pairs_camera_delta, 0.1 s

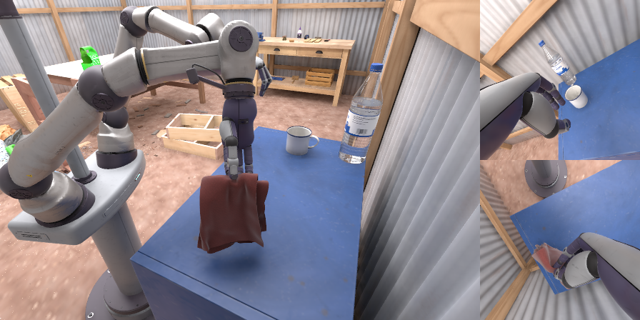R -11 27 458, 5 86 -50, -1 51 86, 0, tips 18 50 134, 23 63 139, 5 59 137, -14 74 134. L 53 -237 841, 18 85 50, -96 3 29, 31, tips 17 -28 137, 25 -75 138, 6 -75 138, -14 -75 134. Camera 463, -2 -84 -54

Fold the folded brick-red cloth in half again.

R: position x=+1 y=+1 z=-9 rotation rx=+0.7 ry=-0.1 rz=+0.1 thumb thumb_x=+3 thumb_y=+24 thumb_z=-12 index index_x=-2 index_y=-20 index_z=-9 middle middle_x=+0 middle_y=-9 middle_z=-5 ring ring_x=+0 ring_y=+0 ring_z=+0 | L: position x=+0 y=+0 z=+0 grip=-1 thumb thumb_x=+0 thumb_y=+0 thumb_z=+0 index index_x=+0 index_y=-1 index_z=+0 middle middle_x=+0 middle_y=-1 middle_z=-1 ring ring_x=+0 ring_y=+0 ring_z=+0
